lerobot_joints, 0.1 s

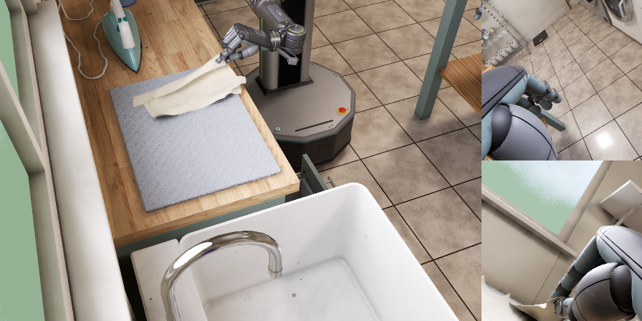R joints 5 -2 86 -101 -92 90, 485 -490 937, 0 -89 -45, -2 -45 89, 0, tips 11 50 147, 20 58 148, 8 53 75, -12 51 67, -26 50 61. L joints 32 13 97 9 -91 10, 729 266 1005, 0 0 -100, -100 0 0, 114, tips 18 13 147, 25 -124 148, 5 -124 149, -15 -125 145, -33 -123 122. Torso joints 869. Camera 1721 -848 1879, -64 21 -73, 34 94 -3
{"right_j1.pos": 4.8, "right_j2.pos": -1.5, "right_j3.pos": 86.2, "right_j4.pos": -101.5, "right_j5.pos": -91.7, "right_j6.pos": 90.1, "right_grip.pos": 0, "right_thumb_x.pos": 10.6, "right_thumb_y.pos": 50.0, "right_thumb_z.pos": 147.0, "right_index_x.pos": 20.3, "right_index_y.pos": 57.9, "right_index_z.pos": 148.5, "right_middle_x.pos": 7.6, "right_middle_y.pos": 53.3, "right_middle_z.pos": 74.7, "right_ring_x.pos": -11.9, "right_ring_y.pos": 51.1, "right_ring_z.pos": 66.7, "right_little_x.pos": -26.0, "right_little_y.pos": 49.6, "right_little_z.pos": 60.5, "left_j1.pos": 32.4, "left_j2.pos": 12.9, "left_j3.pos": 96.5, "left_j4.pos": 9.3, "left_j5.pos": -90.6, "left_j6.pos": 10.2, "left_grip.pos": 100, "left_thumb_x.pos": 17.9, "left_thumb_y.pos": 12.6, "left_thumb_z.pos": 147.0, "left_index_x.pos": 25.1, "left_index_y.pos": -124.1, "left_index_z.pos": 148.4, "left_middle_x.pos": 4.8, "left_middle_y.pos": -124.5, "left_middle_z.pos": 149.1, "left_ring_x.pos": -14.9, "left_ring_y.pos": -125.3, "left_ring_z.pos": 144.6, "left_little_x.pos": -33.4, "left_little_y.pos": -122.9, "left_little_z.pos": 122.4, "t1.pos": 868.6}

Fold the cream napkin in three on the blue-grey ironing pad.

{"right_j1.pos": 7.3, "right_j2.pos": -1.6, "right_j3.pos": 84.4, "right_j4.pos": -101.2, "right_j5.pos": -98.3, "right_j6.pos": 96.7, "right_grip.pos": 0, "right_thumb_x.pos": 19.8, "right_thumb_y.pos": 68.2, "right_thumb_z.pos": 141.0, "right_index_x.pos": 24.3, "right_index_y.pos": 38.2, "right_index_z.pos": 139.5, "right_middle_x.pos": 7.6, "right_middle_y.pos": 53.3, "right_middle_z.pos": 74.6, "right_ring_x.pos": -11.9, "right_ring_y.pos": 50.6, "right_ring_z.pos": 67.2, "right_little_x.pos": -25.1, "right_little_y.pos": 48.8, "right_little_z.pos": 61.0, "left_j1.pos": 32.4, "left_j2.pos": 12.9, "left_j3.pos": 96.5, "left_j4.pos": 9.3, "left_j5.pos": -90.6, "left_j6.pos": 10.2, "left_grip.pos": 100, "left_thumb_x.pos": 17.9, "left_thumb_y.pos": 12.6, "left_thumb_z.pos": 147.0, "left_index_x.pos": 25.1, "left_index_y.pos": -124.1, "left_index_z.pos": 148.4, "left_middle_x.pos": 4.8, "left_middle_y.pos": -124.5, "left_middle_z.pos": 149.1, "left_ring_x.pos": -14.9, "left_ring_y.pos": -125.3, "left_ring_z.pos": 144.6, "left_little_x.pos": -33.4, "left_little_y.pos": -122.9, "left_little_z.pos": 122.4, "t1.pos": 868.6}
